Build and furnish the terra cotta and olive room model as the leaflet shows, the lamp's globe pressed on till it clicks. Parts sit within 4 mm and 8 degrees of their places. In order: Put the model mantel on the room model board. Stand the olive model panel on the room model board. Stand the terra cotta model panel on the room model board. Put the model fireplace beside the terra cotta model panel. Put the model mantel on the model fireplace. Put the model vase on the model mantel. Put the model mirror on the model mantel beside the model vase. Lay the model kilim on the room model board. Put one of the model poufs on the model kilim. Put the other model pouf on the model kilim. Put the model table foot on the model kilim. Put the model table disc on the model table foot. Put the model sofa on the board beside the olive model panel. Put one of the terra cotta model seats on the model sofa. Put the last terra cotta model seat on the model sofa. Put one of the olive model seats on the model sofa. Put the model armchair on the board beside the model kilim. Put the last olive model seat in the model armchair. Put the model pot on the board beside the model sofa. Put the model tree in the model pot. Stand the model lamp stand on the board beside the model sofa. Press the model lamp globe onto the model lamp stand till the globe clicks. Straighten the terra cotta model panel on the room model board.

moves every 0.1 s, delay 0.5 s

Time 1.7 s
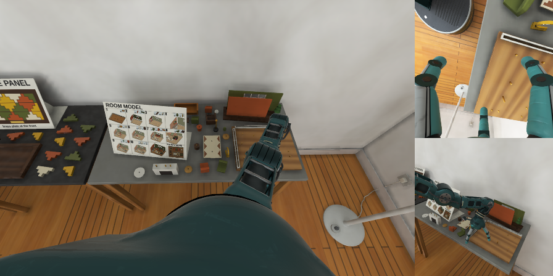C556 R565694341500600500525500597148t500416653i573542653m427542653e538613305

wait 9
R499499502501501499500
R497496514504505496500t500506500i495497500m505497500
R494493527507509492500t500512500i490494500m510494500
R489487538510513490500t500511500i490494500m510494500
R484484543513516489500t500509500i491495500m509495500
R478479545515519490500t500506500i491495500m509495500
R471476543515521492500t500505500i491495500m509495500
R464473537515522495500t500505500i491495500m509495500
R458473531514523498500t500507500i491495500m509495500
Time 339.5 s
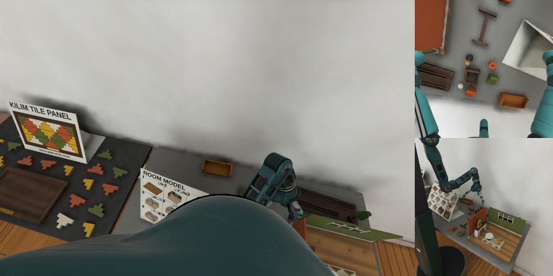C556 R558684300490599491408494539148t500392635i595555637m407554638e513647260

R451512537503481501500
R452515534501483502500
R455517532499485502500
R460521529495487502500
R467524524490490502500
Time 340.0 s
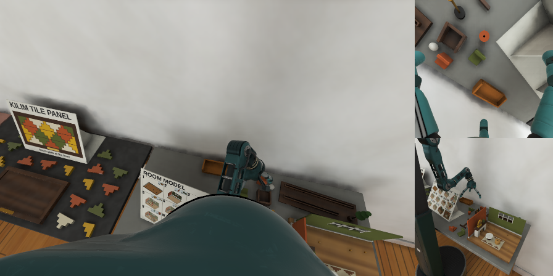C556 R536690323495600494400495499148t500392635i595555637m407554638e507647264

R480526515490494501500
R492527507492497501500
R498528502
R499525500
R499515499
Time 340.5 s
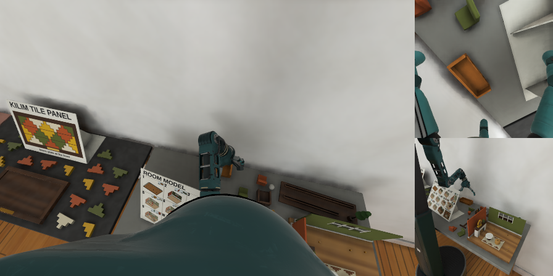C556 R513701339495599484404491473148t500392635i595555637m407554638e501643278

hold
hold
R500500500
R501502500
R502510499499501499500
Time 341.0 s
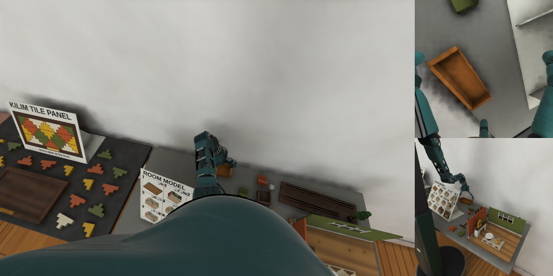C556 R510714341494597476405488471148t500392635i595555637m407554638e500639285

R502517498
R501518498
R501516499
R501510500
hold
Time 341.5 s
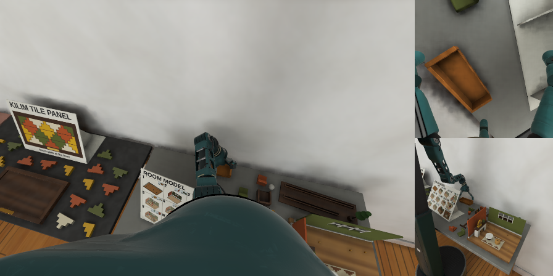C556 R510716340495597476405488472148t500392635i595555637m407554638e500639286

hold
hold
Rt500502503i497498502m503498502
R500501499t500508507i492495505m508495505
Rt500512510i489494508m511494508
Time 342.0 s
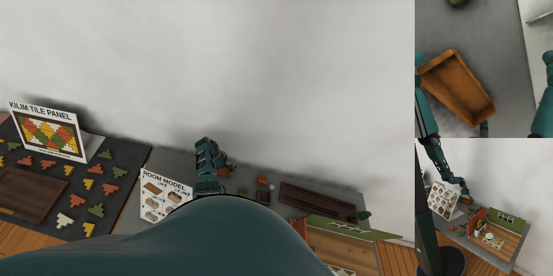C556 R511722340495597476405488472148t500392635i595555637m407554638e500637289

Rt500511509i489494508m510494508
Rt500498498i494497504m498501498
Ri495497504m497502497
Rt500507503i496497502m501500500
Rt500517509i484491507m513492508
Rt500524511i473484508m524486512
